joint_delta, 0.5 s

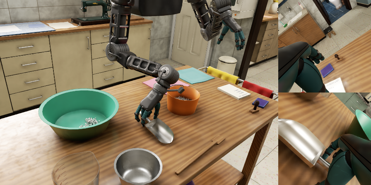R joints -7 7 -3 100 -29 -98 87, 387 -360 17, -9 2 -100, 3 -100 -3, 36, tips 15 7 125, 21 83 125, 6 33 84, -13 83 122. L joints 10 31 -26 144 13 -105 41, 397 166 288, 0 0 -100, -100 0 0, 96, tips 15 12 123, 21 -106 124, 4 -106 125, -13 -107 122. Torso joints 476. Camera 997 -955 602, -67 58 -47, 63 77 5

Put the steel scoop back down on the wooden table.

R507539481574531419488501t500500500i500500500m500500500r500500500 L499500500500500501500500
